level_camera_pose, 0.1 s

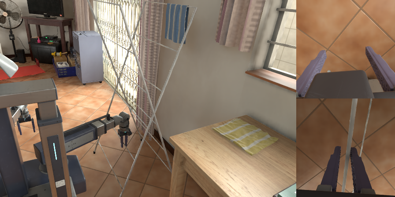R -122 1005 1286, 0 100 0, -88 0 -47, 19. L -871 1004 1398, 0 100 0, 88 0 47, 80. Camera 1343, 2 43 90, 100 -5 0
R469751572500600500412500453019 L282751599500600500588500547080

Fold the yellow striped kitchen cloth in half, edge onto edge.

R469751572500600500412500453000
